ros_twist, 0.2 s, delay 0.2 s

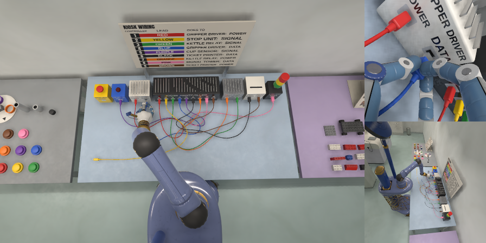R 618 247 56, 88 4 -47, 26 -87 41, 6, tips 0 -14 146, 2 0 140, -13 9 146. Base. Camera 189 39 1264, 26 0 -97, -3 -100 0

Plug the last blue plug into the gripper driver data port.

twist: {linear: {x: 0.028, y: 0.000, z: 0.004}, angular: {x: 0.00, y: 0.00, z: 0.00}}
gripper: {position: 0.000}
thumb: {thumb_x: 0.000, thumb_y: 0.000, thumb_z: 0.000}
index: {index_x: 0.000, index_y: 0.000, index_z: 0.000}
middle: {middle_x: 0.000, middle_y: 0.000, middle_z: 0.000}
cmd_vel: {linear: {x: 0.000, y: 0.000}, angular: {z: 0.00}}
